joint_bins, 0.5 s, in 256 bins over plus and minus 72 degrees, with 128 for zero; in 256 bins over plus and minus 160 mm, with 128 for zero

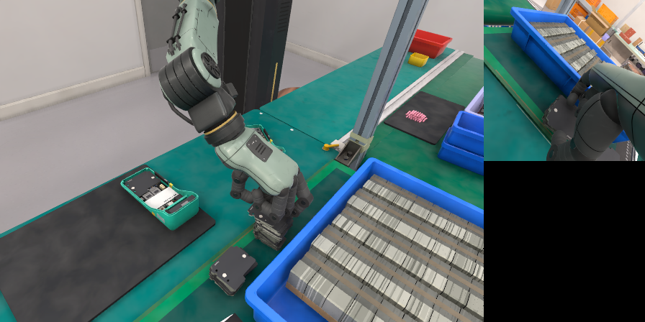R joints -47 19 65 39 -67 -72, 356 494 45, -3 7 -100, -32 95 7, 32, tips 22 21 131, 22 91 132, 8 52 89, -13 49 80. Torso joints 755. Camera 675 696 460, -59 -50 -64, -69 72 7

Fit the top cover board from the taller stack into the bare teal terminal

128 128 127 128 128 128 52 128 132 126 129 124 126 128 128 128 128 128 128 128
